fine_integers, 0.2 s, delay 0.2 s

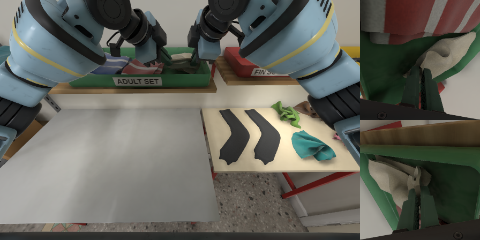R 620 -46 1150, 59 22 -78, -79 -5 -61, 5. L 618 40 1152, 57 -44 -70, 79 5 61, 5. Base. Head 0 46. Camera 199 0 1299, 70 0 -72, 0 -100 0
62014,-4575,114991,-18809,16608,-4250,480,61822,4048,115196,17504,15651,1782,493,0,0,0,16,7988

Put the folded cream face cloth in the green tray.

60457,-4629,113257,-18934,16775,-4036,0,60381,4064,113518,17564,15779,1641,654,-1,14,0,16,7999
